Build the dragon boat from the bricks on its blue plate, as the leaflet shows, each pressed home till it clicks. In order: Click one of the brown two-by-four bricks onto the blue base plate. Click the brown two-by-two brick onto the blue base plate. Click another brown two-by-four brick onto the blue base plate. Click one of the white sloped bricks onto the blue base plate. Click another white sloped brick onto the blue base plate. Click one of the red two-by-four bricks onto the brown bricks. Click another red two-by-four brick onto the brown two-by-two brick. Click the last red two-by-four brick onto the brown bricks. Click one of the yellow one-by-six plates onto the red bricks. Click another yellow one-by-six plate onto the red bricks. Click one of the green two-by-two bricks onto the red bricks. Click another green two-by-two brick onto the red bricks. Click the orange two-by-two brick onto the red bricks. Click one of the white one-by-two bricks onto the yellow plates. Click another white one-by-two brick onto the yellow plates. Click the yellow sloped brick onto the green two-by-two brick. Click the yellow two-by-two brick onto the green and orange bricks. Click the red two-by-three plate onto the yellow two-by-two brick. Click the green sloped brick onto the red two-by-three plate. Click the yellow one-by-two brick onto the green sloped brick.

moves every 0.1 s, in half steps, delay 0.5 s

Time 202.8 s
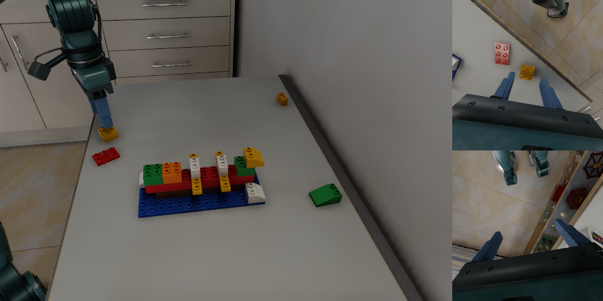C541 R367550278500600500574500568110e314529238 L435605388499600500441500581052e391543448

hold
L503508501
L503516501
L503524501
L503526501
L500528500
L500528500
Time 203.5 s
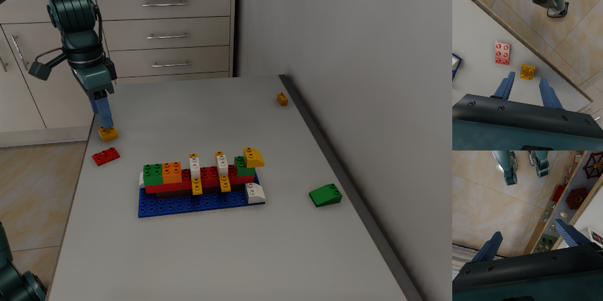C541 R367550278500600500574500568110e314529238 L436605388499600500441500581052e392543448

L502524499e506508500
L502518499
L502510499
hold
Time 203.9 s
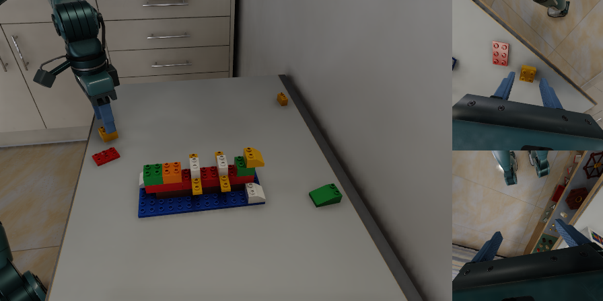C541 R367550278500600500574500568110e314529238 L436610388499600500441500581052e393543448

hold
L500500500500500500470
hold
hold
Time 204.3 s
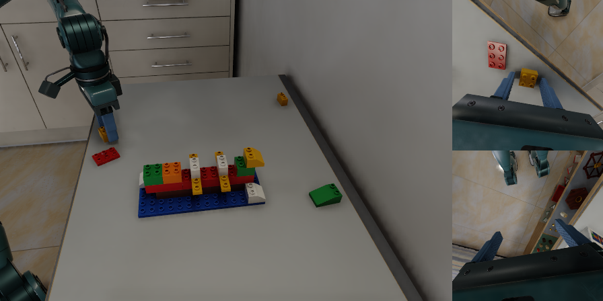C541 R368550278500600500574500568110e314529238 L437614388499600500441500581052e394544448

hold
hold
hold
hold
hold
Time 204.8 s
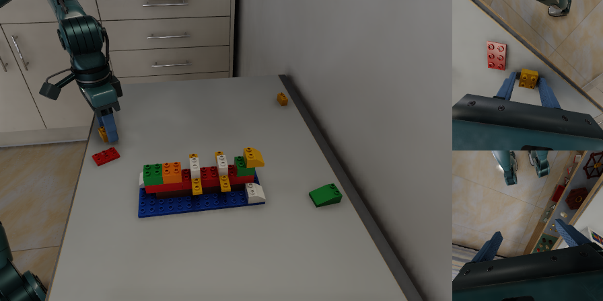C541 R367550278500600500574500568110e314529238 L437615388499600500441500581037e394544448

L500486500
L500470500
L501454497500504500500
L504448494500508500500
L513448483500512500500
L523452467500516500500
